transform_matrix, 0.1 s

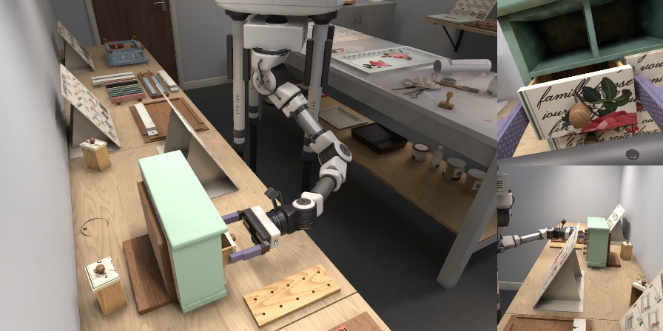R 866 16 131, 64 -77 2, -77 -64 0, 108. Base. Camera 1406 208 718, -81 -20 -55, -24 97 0
matrix: -0.011 -0.767 0.642 0.866 0.018 -0.642 -0.767 0.016 1.000 0.003 0.020 0.131; gripper: 0.108
base: 0.000 0.000 0.000

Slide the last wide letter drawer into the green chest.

matrix: -0.011 -0.767 0.642 0.862 0.018 -0.642 -0.767 0.021 1.000 0.003 0.021 0.131
